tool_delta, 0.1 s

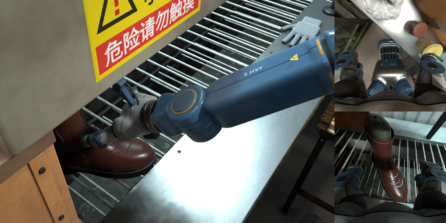R -101 501 476, -71 53 45, 51 -4 86, 108, tips 0 -66 116, 15 65 117, -15 65 118. L -216 353 -133, 0 100 0, -14 0 99, 115, tips 0 72 116, 15 -71 117, -15 -71 117. Camera 682, 2 71 71, 100 -2 0

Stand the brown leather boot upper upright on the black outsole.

R495511471486500510501t500500500i500500500m500500500 L500500500500500500500
